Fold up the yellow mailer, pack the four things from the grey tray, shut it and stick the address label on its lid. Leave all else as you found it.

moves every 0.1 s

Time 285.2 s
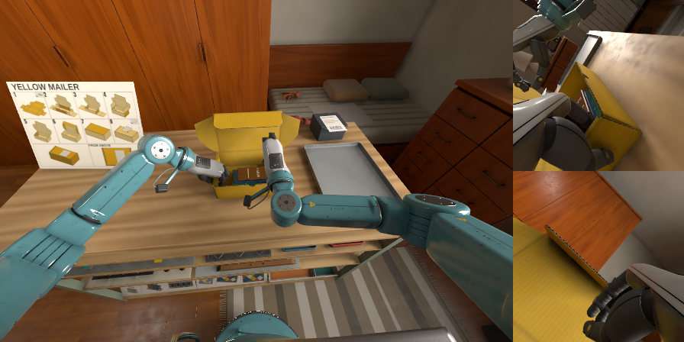C548 R509591354494550586496413550005t515536623i520556625m503557625e584582289 L467618344503597526400505492003t515464623i522446625m504445624e404585275 E496548

R516495472t500499501i501502500m500503501
Rt500498501
Ri500502500m500502500
hold
hold
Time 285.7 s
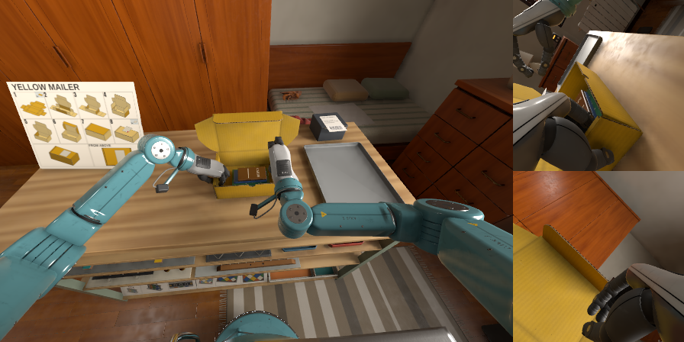C548 R512590349495550586496413550010t515535624i521559625m504560626e588582287 L467618344503597526400505492003t515464624i522446625m504445624e404586275 E496548

hold
Rt500497500i500503500m500503499 L500498500t503477491i498516493m501509496
Rt500491500i500509500m500508499 L500496499t501492498i499506498m500503499
R502499499t500486500i500514500m500513500 L500494499t500501500i500499500m500499500
R505498499499501501500t500485500i500515500m500515500 L499492499i499499500m499499500
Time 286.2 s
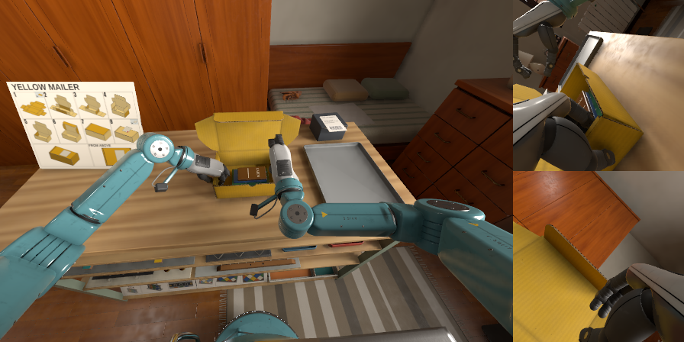C548 R512590349495550586496413550031t515524624i521570625m504570625e588582287 L467617344503597526400505492007t516466624i523444626m504443625e403585275 E496548

R513496499494502505500 L498486497t500501499i500498499m500498499
R520494498488504509500 L498480494t500502499i500498499m500498499
R525493497486505511500 L498476493t500505500i500493500m500494500
R527492497485505511500e519490496 L497474493t500510501i500486500m500489501
R527492498485505511500e520487496 L497474493t500514501i499484500m500485501
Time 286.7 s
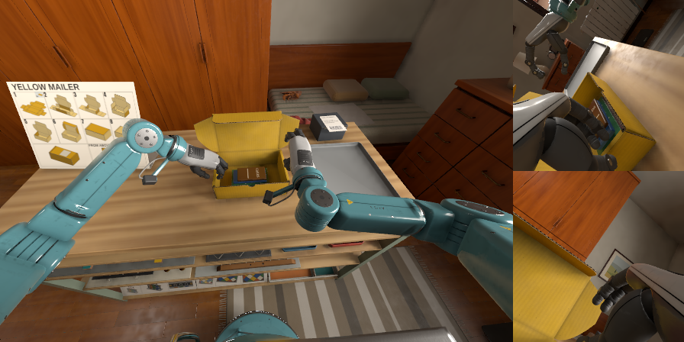C548 R524587347490567574515428567046t515516624i521578625m504578625e596579284 L466605341503596526400505492025t515473624i522433625m504434625e400582275 E496548

R526492499486505511500e518487495 L497477494499499499500t500513500i499486500m500486500
R520494502488503509500 L495482499497495496500t500509500m500491500
R514497505491500508500 L494488504494490493500
R509498509494497507500 L493492507493487491500
R507499510494497507500 L492494508492486491500
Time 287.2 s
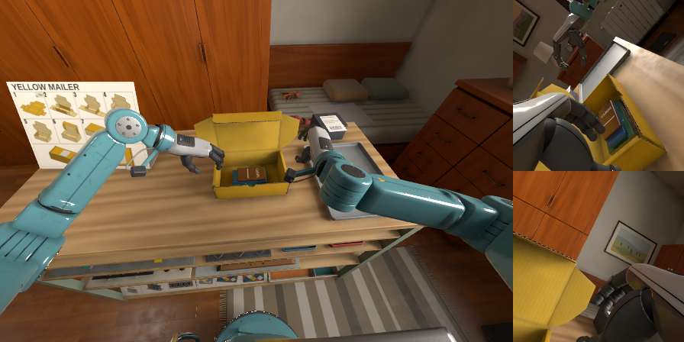C548 R532585349479576561526444579047t515516624i521578625m504578625e605574281 L463597342509598519404514476047t515484624i521422625m504422625e398580275 E496548

R506499510494497507500 L492495509492485490500
R505499510495496507500 L492495509492485490500
R506499510495496506500 L492496509492485490500
R506499510494497506500 L492496509492485490500
R506500511494497507500 L491496510493486491500
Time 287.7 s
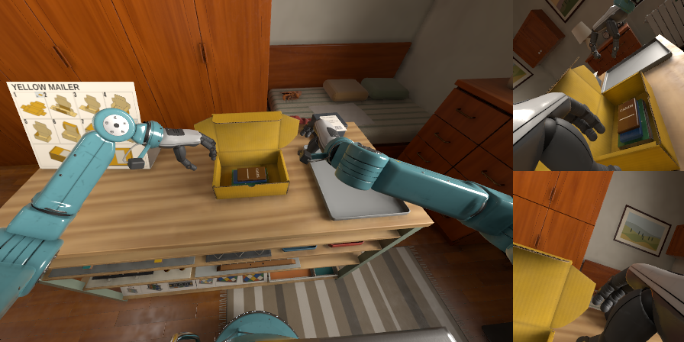C548 R534585354466579551527456586047t515516624i521578625m504578625e610569279 L459595346524597508418524449047t515484624i521422625m504422625e397581274 E496548

R505499511495496507500 L491495509493486491500
R506499510495496507500 L492495509492485490500
R506500510494497507500 L492496509492485490500
R506500510494497507500 L491496509492485490500
R505499510495496507500 L491495509492486490500
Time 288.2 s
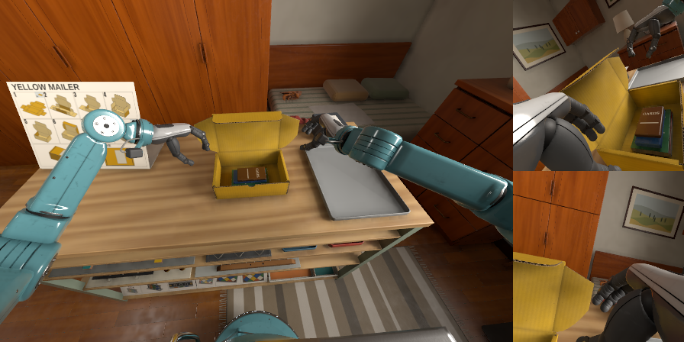C548 R537585359453578540526469591047t515516624i521578625m504578625e613566277 L455592351539592502440528425047t515484624i521422625m504422625e397583272 E496548

R505500510495496506500 L492495508493486491500
R506500510494497506500 L492496508493485491500
R506499510494497507500 L492496508492485490500
R505500510495496507500 L492495508492485490500
R505500511495496507500 L492496508492486491500
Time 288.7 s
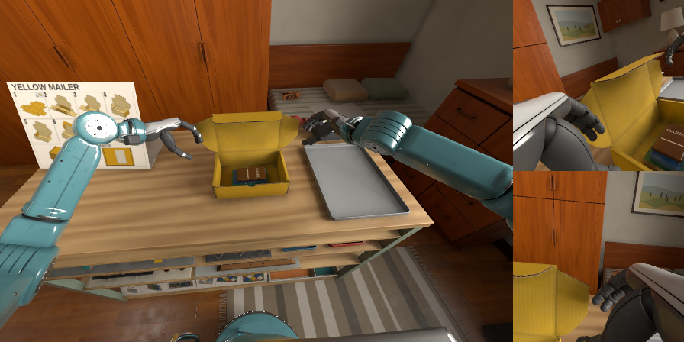C548 R539585364441575529522481596047t515516624i521578625m504578625e615563277 L451589355554584502467523408047t515484624i521422625m504422625e396584270 E496548

R506500511494497507500e501491503 L492496508493486491500
R506500510494497507500 L492496508493485490500
R505500510495497506500 L492496508492485490500
R505500510495497506500 L492496508492485490500
R505500510494496507500 L492496508492485490500
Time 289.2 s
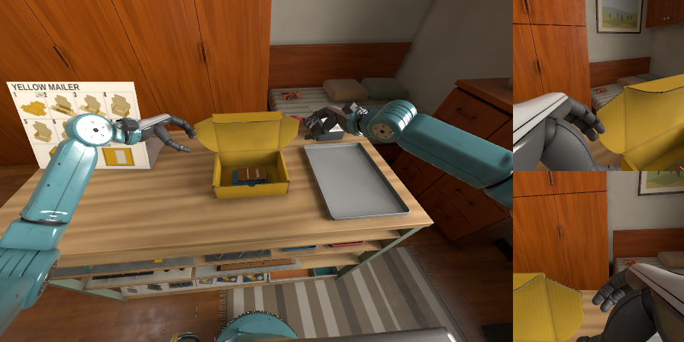C548 R542585369430570517518494598047t515516624i521578625m504578625e615559279 L448587360568573507497512401047t515484624i521422625m504422625e397585269 E496548

R506501510494496507500 L493496507492486490500
R505500510494497507500 L493496507493486491500
R505500510494497507500 L493496508493485491500
R504500510495497506500 L493496508492485491500
R500501509496497506500 L497497508493487491500
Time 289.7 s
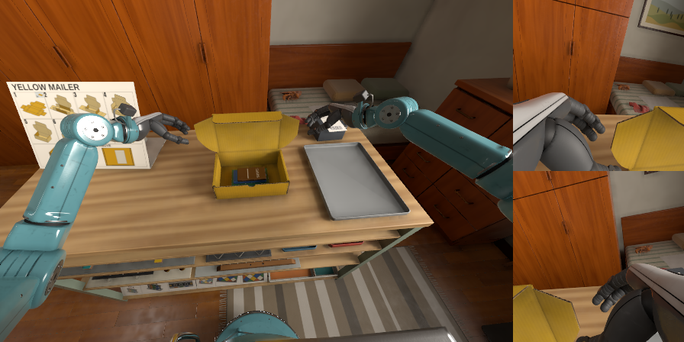C548 R544584374421562506512506599047t515516624i521578625m504578625e612559282 L444584364576562517525496403047t515484624i521422625m504422625e398587269 E496548

R495501508496497505500 L503498508495490493500
R487502505 L512500508497494496500
R480501503 L518502509
R476502502 L522503509
R477503502 L521503508
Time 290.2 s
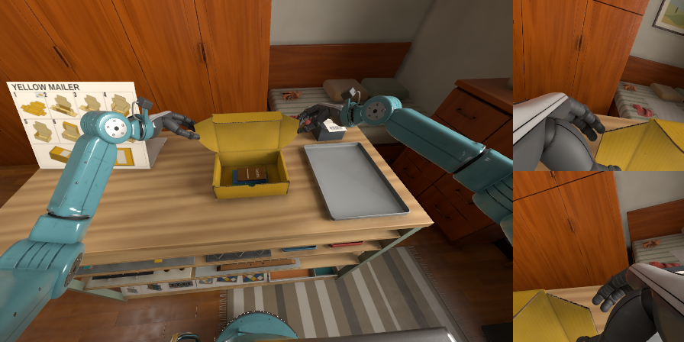C548 R535585376419559502509509599047t515516624i521578625m504578625e607561287 L452585369578559520531491405047t515484624i521422625m504422625e404588273 E496548

R485503501 L514502504
hold
hold
L500500500
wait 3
R501501501
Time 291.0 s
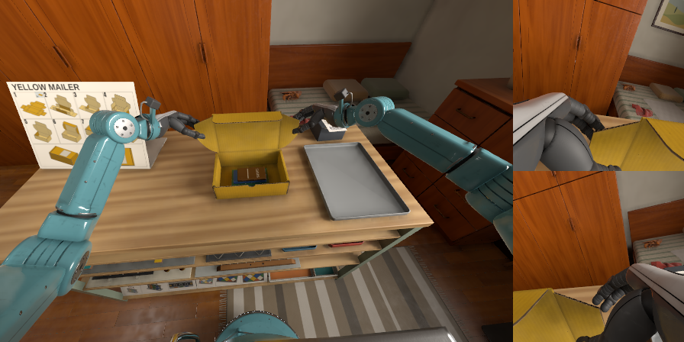C548 R532586377419559502510509599047t515516624i521578625m504578625e605561288 L455585370578559520531491405047t515484624i521422625m504422625e406588274 E496548

hold
R500500500
hold
hold
R500500501t500505500i500496500m501496500 L499500501500502500500t500494500i500505500m500505500
L498500503500504499500
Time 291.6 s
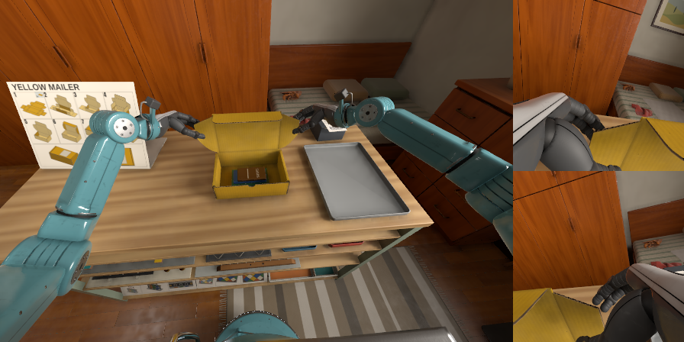C548 R532586377419559502510509599045t515517624i521577625m504577625e605561288 L455585370578559519530491405045t515483624i521423625m504423625e406588274 E496548

R499500501500499501500t500505500i500495500m500496500 L498500504500505499500t500495500i500505500m500505500
R499500501t500504500i500496500m500496500 L499501503500505500500t500496500i500505500m500505500
R499500501499499500500i500496500m500496500 L499500503500505500500t500496500i500505500m500505500
R499500501499499500500t500503500i500496500m500496500 L498500503499505499500i500505500m500505500
R499500501500499500500t500503500i500496500m500496500 L498501503499505499500t500496500i500505500m500505500
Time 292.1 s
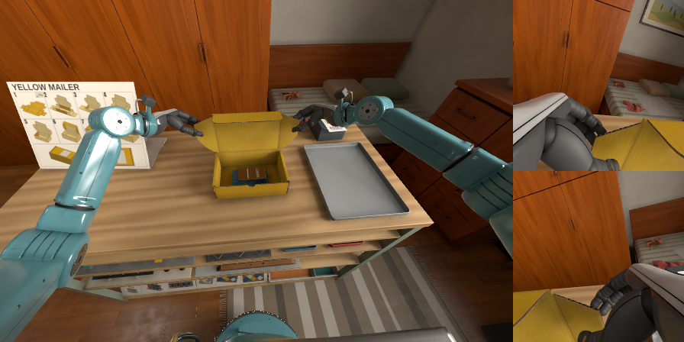C548 R532586377419558501508510599032t515523624i521570625m504570625e604562289 L454585371581558511521490403029t516476624i521432625m504432625e406585277 E496548

Rt500503500i500496500m500496500 Lt500496500i500505500m500505500
R499500498500505499500t500503500i500496500m500496500e506494498 L500500498501496501500t500496500i500505500m500505500
R499500494501511498500t500503500i500496500m500496500 L502500493501489502500t499496500i500505500m500505500
R498499491502515498500t500504500i500496500m500496500 L503500490501484503500t499496500i500505500m500505500
R498499490502516498500t500504500i500496500m500496500 L504499490501482503500t500496500i500505500m500505500
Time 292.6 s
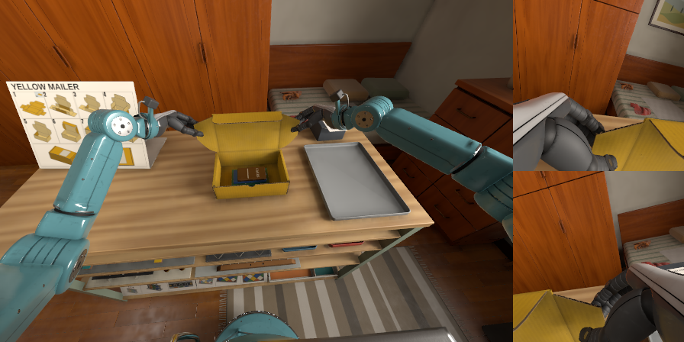C548 R531586376421560512521508597021t515528624i521563625m504564625e607559287 L454585370577560521532492406016t515470624i521440625m504439625e406588274 E496548

R498500490501517498500t500504500i500496500m500496500 L505499490501481502500t500495500i500505500m500500499
R497500490502517498500t500504500i500495500m500496500 L506500489502481502500t500495500i500505500m500499500
R495500490502518498500t500504500i500495500m500496500 L507500489502481502500t500495500i500506500
R494499489502519498500t500504500i500495500m500501500 L508500489501482502500t500495500
R494499489502519499500t500504500i500495500 L508500490501482502500t500495500i500500499
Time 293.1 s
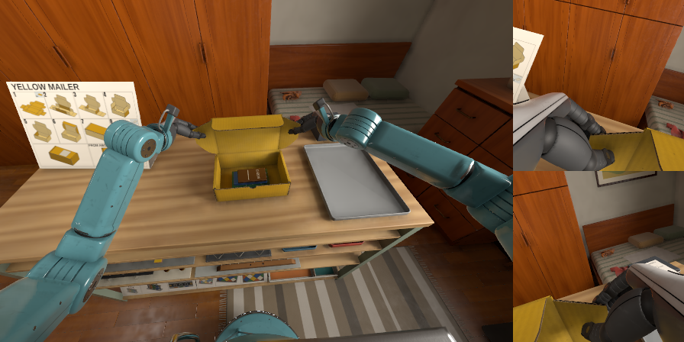C548 R530586371432562538551504586009t515534624i521556625m504560625e606565285 L456585365563562547563496422005t515463624i522446626m504439626e413596269 E496548

R493500489502519499500t500504500i500495500m500502500e484510507 L508500490501481502500t500495500
R491500488501519498500t500504500 L511500490501481502500t500495498i499506498m500503499
R488500488501519498500t500504500i500500499 L514501489501481502500t502484493i498516494m500508496e523504505
R485503487502519499500t501505498i500495498m500498499 L518502489501481502500t504474487i497524490m501513494e520500508
R483504486503518499500t502516493i499486494m500494498 L520503490503482502500t506471485i498523489e524500507
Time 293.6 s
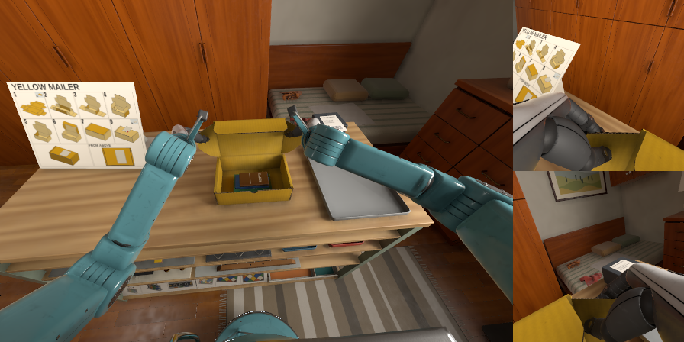C548 R526586366450562561578500563003t515540624i521554626m504562625e594572290 L461585360541562568586500449000t514459623i521448625m504441625e425599270 E496548

R481506484506516499500t504525488i498477490m500490496 L523505489506484502500e527505500
R479509482509513500500t505525487i498475487m500490495 L524508487509487501500i497523488m500509496e524508494
R483512482512507501500t505522489i497473487 L519511486512494501500i497525487m500507497
R489516484514501501500i497473486e494522488 L511513486514499502500i498525488m500503499
R493519485513498501500t504523488i498476488m501491497e500525482 L507515487514502502500t501471485i497526487m499500500
